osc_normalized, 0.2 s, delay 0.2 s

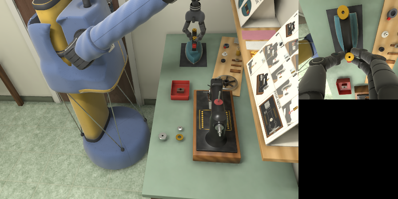R 601 183 938, -1 0 -100, 99 -10 -1, 14, tips 0 -19 175, 15 16 176, -15 19 177. Base. Camera 703 -1212 1801, -21 68 -70, 97 21 -9

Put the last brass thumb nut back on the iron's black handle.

[-0.007, 0.000, 0.010, 0.000, 0.000, 0.000, 1.00, 0.000, 0.000, 0.000, 0.000, 0.000, 0.000, 0.000, 0.000, 0.000, 0.000, 0.000, 0.000]
